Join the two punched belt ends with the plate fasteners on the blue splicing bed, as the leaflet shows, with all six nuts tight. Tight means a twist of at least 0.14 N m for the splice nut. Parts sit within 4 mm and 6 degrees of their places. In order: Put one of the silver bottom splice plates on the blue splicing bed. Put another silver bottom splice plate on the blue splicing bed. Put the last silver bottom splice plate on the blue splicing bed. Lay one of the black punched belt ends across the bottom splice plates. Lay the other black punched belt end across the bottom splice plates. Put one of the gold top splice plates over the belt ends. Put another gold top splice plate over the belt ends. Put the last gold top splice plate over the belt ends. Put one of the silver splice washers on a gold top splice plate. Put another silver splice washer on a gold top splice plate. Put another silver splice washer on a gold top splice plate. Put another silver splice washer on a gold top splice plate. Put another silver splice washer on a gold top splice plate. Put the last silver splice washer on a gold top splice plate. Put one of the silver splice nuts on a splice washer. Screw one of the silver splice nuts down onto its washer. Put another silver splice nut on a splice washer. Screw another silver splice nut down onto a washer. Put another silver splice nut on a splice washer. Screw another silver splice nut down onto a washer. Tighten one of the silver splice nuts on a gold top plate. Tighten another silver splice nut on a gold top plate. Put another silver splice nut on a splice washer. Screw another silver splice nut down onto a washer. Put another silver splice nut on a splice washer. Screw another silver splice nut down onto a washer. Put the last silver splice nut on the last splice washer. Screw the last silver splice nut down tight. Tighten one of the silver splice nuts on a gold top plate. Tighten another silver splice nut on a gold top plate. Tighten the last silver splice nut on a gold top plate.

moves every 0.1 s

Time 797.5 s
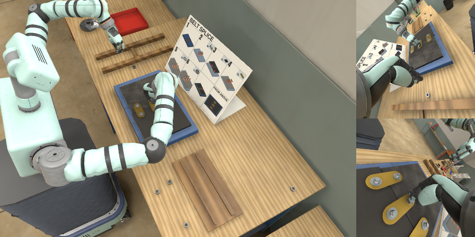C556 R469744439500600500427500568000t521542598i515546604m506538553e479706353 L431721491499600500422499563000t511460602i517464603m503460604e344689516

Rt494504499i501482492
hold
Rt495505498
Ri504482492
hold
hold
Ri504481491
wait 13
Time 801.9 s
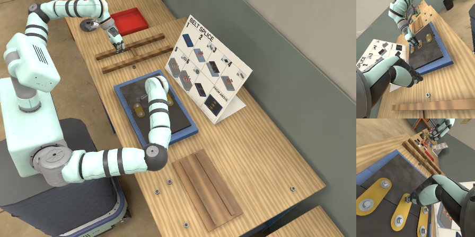C556 R470741439500600500471500596000t514534605i514544606m506537561e480699344 L431721491499600500422499563000t511460602i517464603m503460604e344689516

R499499499500498499500t499501499i500498499
R499499499500491500500t500496500i500504500
R499499499500484500500t499488500i499513500
R500499499500481500500t499484500i499516500
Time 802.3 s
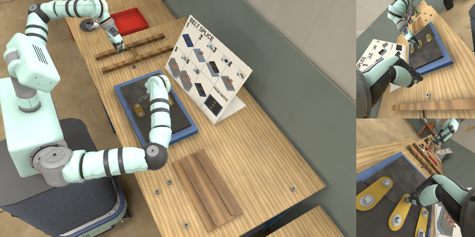C556 R470741439500600500459500591000t513530605i514548606m506537562e480701346 L431721491499600500422499563000t511460602i517464603m503460604e344689516

R500499498501483500500
R499499498501490500500
R499498499500497500500i500503500
hold
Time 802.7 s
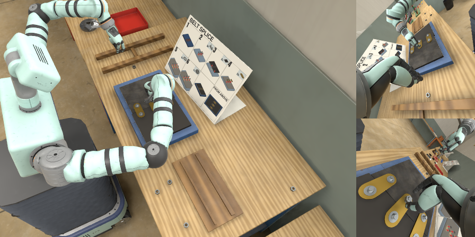C556 R470742439500600500444500583018t512518604i513560605m506537562e480703348 L431721491499600500422499563000t511460602i517464603m503460604e344689516

hold
hold
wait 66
R499499498500501500500
R499501498500503500500
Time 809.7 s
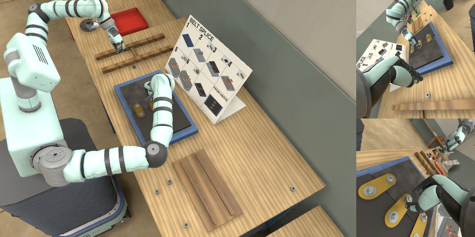C556 R470742439500600500445500583019t512518604i513561606m506537562e480703348 L431721491499600500422499563000t511460602i517464603m503460604e344689516

R499503499500506500500
R500504499500508500500
R500504498500507500500e500498496
R499504498500504500500
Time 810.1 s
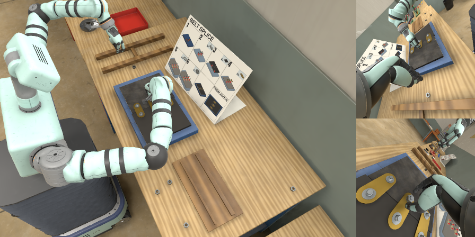C556 R470744439500600500453500589019t512518604i513561606m506537562e480703347 L431721491499600500422499563000t511460602i517464603m503460604e344689516

R500502499
R500501499
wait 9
Rt501500501
hold
hold
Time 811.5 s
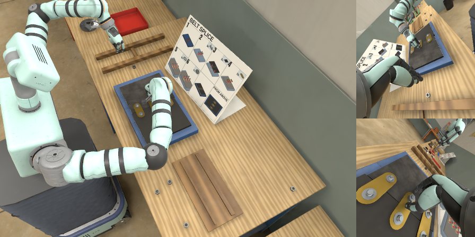C556 R470745439500600500455500589019t513518605i513561606m506537562e480703346 L431721491499600500422499563000t511459602i517465603m503461604e344689516

Rt501499500
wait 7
Rt500499499
hold
hold
hold
Rt500500501
Rt500501501
hold
Rt500501500
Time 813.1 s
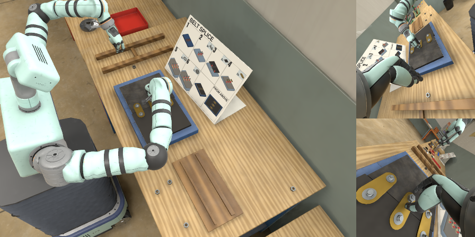C556 R470745439500600500455500589019t513517605i513561606m506537562e480703346 L431721491499600500422499563000t511459602i517465603m503461604e344689516

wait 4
Rt500505500i500495500
Ri500494500
Rt500505500i500494500
Rt500505500i500494500
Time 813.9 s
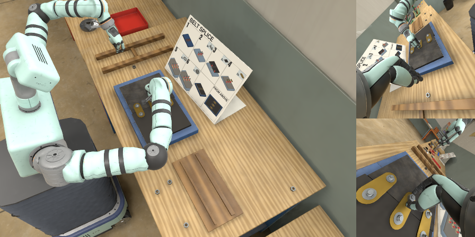C556 R470745439500600500455500589012t513521605i513555606m506537562e480703346 L431721491499600500422499563000t511459602i517465603m503461604e344689516

Rt500505500i500494500
Rt500505500i500499500
Rt500505500
Rt500505499i501492498
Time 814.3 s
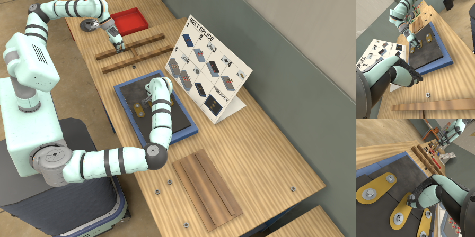C556 R470745439500600500455500589008t513525605i513555606m506537562e480703346 L431721491499600500422499563000t511459602i517465603m503461604e344689516

Rt500507498i501489497m500500498
Rm500500497
Rt500508497i501490497
Rt501510497i502490497m500500497
Rt501511497i502489497
Rt501512497i502488497m500500497
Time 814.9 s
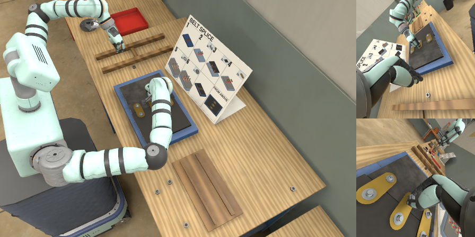C556 R470745439500600500455500589006t513526604i513551605m506537559e480703346 L431721491499600500422499563000t511459602i517465603m503461604e344689516

R499499498500502500500
R499500499500507500500t501514496i502486495m500500497
R499500499500510500500
R500499498500511499500t502516494i503485494m500500498
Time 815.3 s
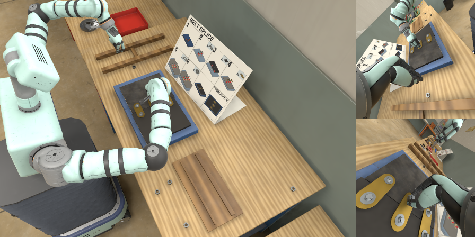C556 R470745439500600500463500593005t512526605i513550606m506537555e480702345 L431721491499600500422499563000t511459602i517465603m503461604e344689516

R500499499500509499500t503518494i503484494m500500498
R500499499500505500500
Rt503516494
hold
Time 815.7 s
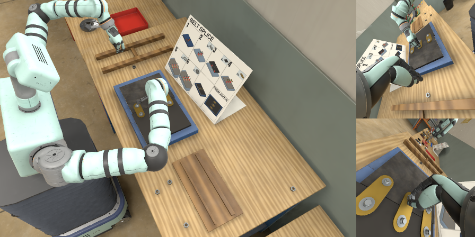C556 R470745439500600500471500596005t512526604i514550606m506537553e480700344 L431721491499600500422499563000t511459602i517465603m503461604e344689516

hold
Rt504517494m500501499
R499499498500502500500
R499499498500507500500
R499499498500511500500
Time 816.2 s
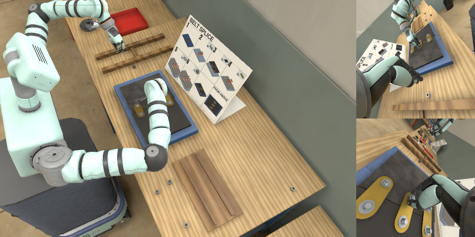C556 R470745439500600500475500597006t511526604i515550606m506538553e480700344 L431721491499600500422499563000t511459602i517465603m503461604e344689516

R500499498500511500500
R500499499500509500500t506516495
Rt507517495
hold
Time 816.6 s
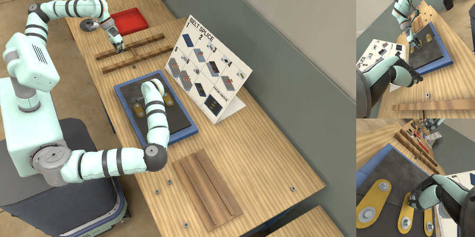C556 R470745439500600500487500599006t510526604i515549606m506538552e480698343 L431721491499600500422499563000t511459602i517465603m503461604e344689516

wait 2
Rt505510497i500490496
Rt501502500i500498500
Rt500499500i500501500
R500499498t500499500i500502500
Rt501498500i500502500
Rt501498500i500502500
Rt501493500i500509500m500499503
Rt502494500i499512499m500499505
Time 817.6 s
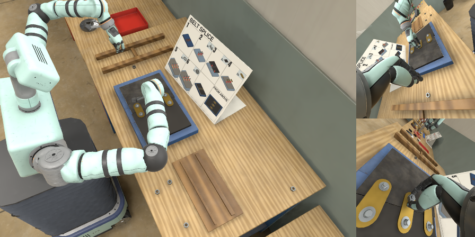C556 R470745439500600500488500599012t510522605i515553606m506538553e480698343 L431721491499600500422499563000t511459602i517465603m503461604e344689516

Ri498512499
Ri499505500m500500505
Rt501499500i499500500m499500505
Rt502499500i500497500
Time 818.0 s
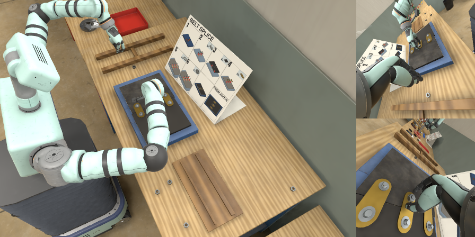C556 R470745439500600500488500599020t512518605i513564605m506537559e480698343 L431721491499600500422499563000t511459602i517465603m503461604e344689516

Rm500500503
Rt501500500
hold
hold
Rt499500500
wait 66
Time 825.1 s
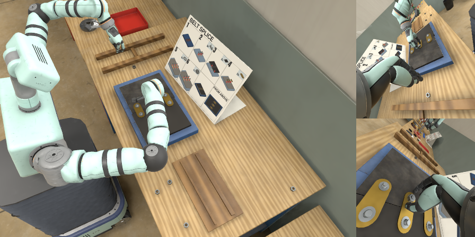C556 R470745439500600500488500599019t513517604i513561605m506537562e480698343 L431721491499600500422499563000t511459602i517465603m503461604e344689516

R499499498500492500500
R500499498500483500500
R500499499500478500500
R500499499501478500500
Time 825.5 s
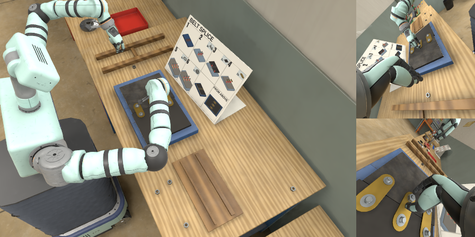C556 R470745439500600500462500593019t513517604i513561605m506537562e480701345 L431721491499600500422499563000t511459602i517465603m503461604e344689516

R499499499501487500500
R499499499500496500500
hold
Rt500501500
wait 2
Rt500505500i499496500
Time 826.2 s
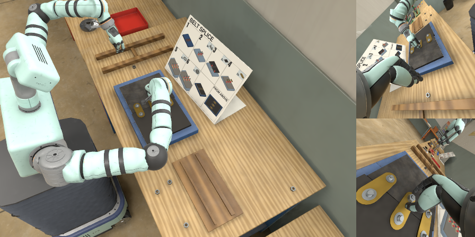C556 R470745439500600500456500590019t513517604i513561605m506537562e480703346 L431721491499600500422499563000t511459602i517465603m503461604e344689516

hold
Rt500505500i500496500
Rt500505500i500496500
Rt500505500i500496500
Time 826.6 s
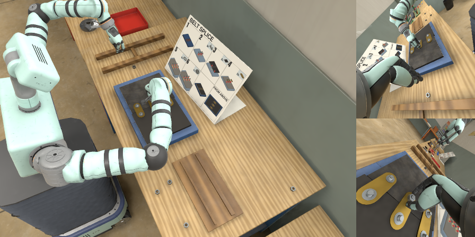C556 R470745439500600500456500590014t513521605i513557605m506537562e480703346 L431721491499600500422499563000t511459602i517465603m503461604e344689516

Rt500505500i500496500
Rt500505500i500495500
Rt500505500
Rt500506499i500495500
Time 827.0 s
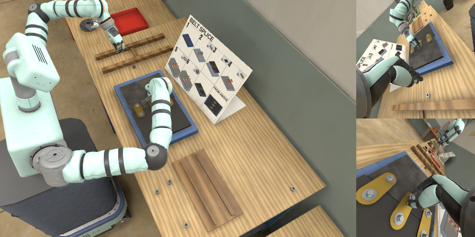C556 R470745439500600500456500590008t513525605i513553605m506537562e480703346 L431721491499600500422499563000t511459602i517465603m503461604e344689516

Rt501509497i501492497m500500499
Rt502519493i503483493m500500497
Rt503527488i505475488
Rm500500497
Rt503527488m500500497
Ri505476488
Rm500500497
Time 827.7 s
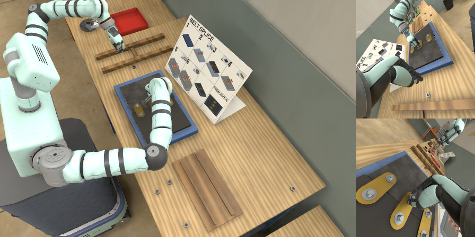C556 R470745439500600500456500590004t513528604i513551605m506537557e480703346 L431721491499600500422499563000t511459602i517465603m503461604e344689516

R499499499500502500500
R499499499500507500500
R500499499500512500500m500500498
R500499499501516500500
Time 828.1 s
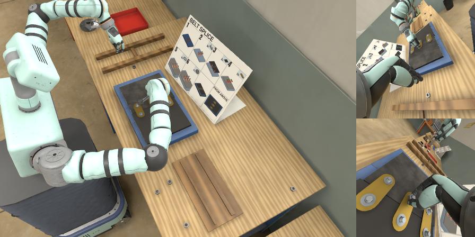C556 R470745439500600500468500595004t511527604i513550605m506537555e480701345 L431721491499600500422499563000t511459602i517465603m503461604e344689516

R500499499501517499500
R500499499500516500500t506526488m500500498
R500499499500512500500
R501499499500506500500
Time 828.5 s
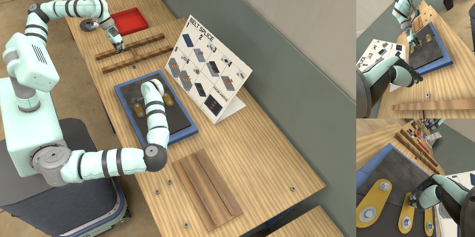C556 R470745439500600500488500599004t508527604i513550605m506537553e480698343 L431721491499600500422499563000t511459602i517465603m503461604e344689516

hold
Rt510527488
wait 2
R500499499500504500500e500495501
R500499499500509500500
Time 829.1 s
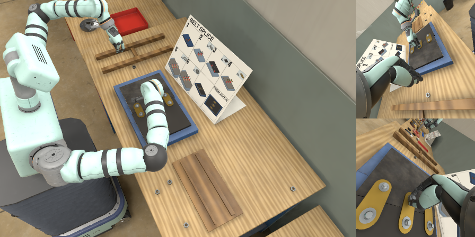C556 R470745439500600500490500599004t509527604i513550605m506537553e480696343 L431721491499600500422499563000t511459602i517465603m503461604e344689516

R500499499500513499500
R501499499500514499500t512527488i504477489
R501499499500510500500
hold
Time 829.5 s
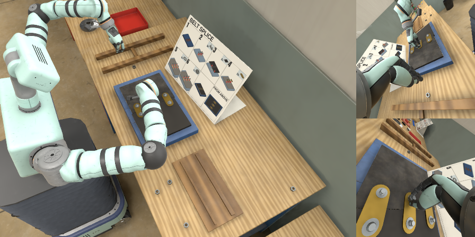C556 R470745439500600500509500600004t507528604i515549605m506537553e480693343 L431721491499600500422499563000t511459602i517465603m503461604e344689516

Rt514527488
hold
Rt515527488
hold
Rt509515496i501488496
Rt499500500i500499500
Rt500499500i500501500
Rt500499500i499502500
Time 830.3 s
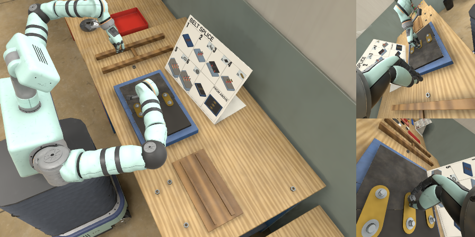C556 R470745439500600500509500600006t506526604i515550605m506537553e480693343 L431721491499600500422499563000t511459602i517465603m503461604e344689516

Rt501498500i500502500
R500499498t501498500i500503500
Rt503490500i499510500m500499504
Rt505490500i498512500m500500505
Rt507490500i498512500m500500505
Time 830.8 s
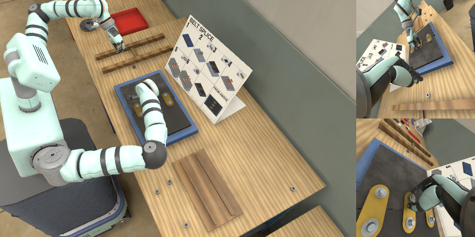C556 R470745439500600500509500600017t509519604i514560605m506537556e480693343 L431721491499600500422499563000t511459602i517465603m503461604e344689516

Rt506494500i498503500m499500505
Rt505497500i499498500m499500505
hold
Rt499503500m500500502
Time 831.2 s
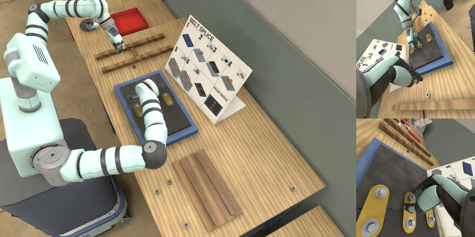C556 R470745439500600500509500600024t515513604i513562605m505537562e480693343 L431721491499600500422499563000t511459602i517465603m503461604e344689516

hold
Rt498504500
Rt498503500
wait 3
Rt499501501
hold
hold
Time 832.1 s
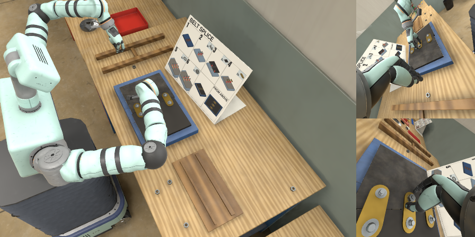C556 R470745439500600500509500600018t512518605i513562605m505537562e480693343 L431721491499600500422499563000t511459602i517465603m503461604e344689516

hold
hold
hold
Rt500500499
hold
Rt500499499
hold
hold
hold
hold
Rt500500501
hold
hold
Rt501499500
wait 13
Rt500498500
hold
hold
Rt500499501
hold
hold
hold
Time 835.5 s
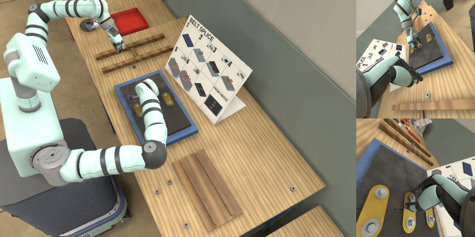C556 R470745439500600500509500600020t513517605i513562605m505537562e480693343 L431721491499600500422499563000t511459602i517465603m503461604e344689516

hold
hold
hold
Rt501500499
hold
hold
hold
hold
hold
hold
hold
Rt500500501
hold
Rt500501500
hold
hold
hold
Rt499501500
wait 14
Rt500500501
hold
hold
hold
Rt500499499
hold
hold
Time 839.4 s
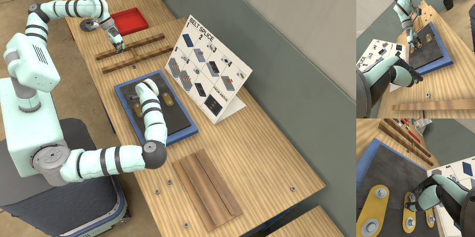C556 R470745439500600500509500600019t513518604i513562605m505537562e480693343 L431721491499600500422499563000t511459602i517465603m503461604e344689516

hold
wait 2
R500491498
R500484496500501500500t500502500i500498500
R501480489t501509499i501492499m500500499
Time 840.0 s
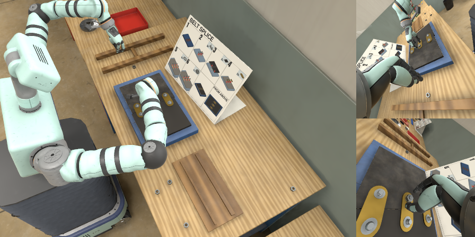C556 R470742438500600500510500600019t513517604i513561605m505537562e480691342 L431721491499600500422499563000t511459602i517465603m503461604e344689516

R503480480t500502500i500499500m500500501
R506487469t500505499i500496499m500500499
R508495459500501500500t499497501i499502501m500500501
R509499453
